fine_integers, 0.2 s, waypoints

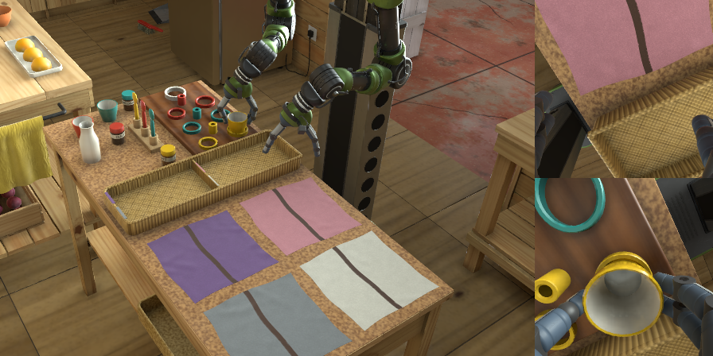R 329 -75 66, 1 0 -100, -90 43 0, 56, tips 0 -38 145, 12 34 147, -12 35 147. L 338 222 126, 5 -1 -100, 86 -51 5, 126, tips 0 75 145, 12 -74 147, -12 -74 147. Base. Camera 1288 1381 1183, -47 -63 -61, -82 58 3
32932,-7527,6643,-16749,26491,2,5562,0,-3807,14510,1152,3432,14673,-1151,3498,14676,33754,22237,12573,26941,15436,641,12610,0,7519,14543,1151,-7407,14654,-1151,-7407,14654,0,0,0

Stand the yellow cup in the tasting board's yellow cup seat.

32829,-7559,6438,-16756,26507,-7,4110,0,-2712,14383,1151,2519,14551,-1151,2558,14557,33780,22236,12559,26944,15438,635,12610,0,7519,14542,1151,-7410,14652,-1152,-7410,14652,10,-16,-2
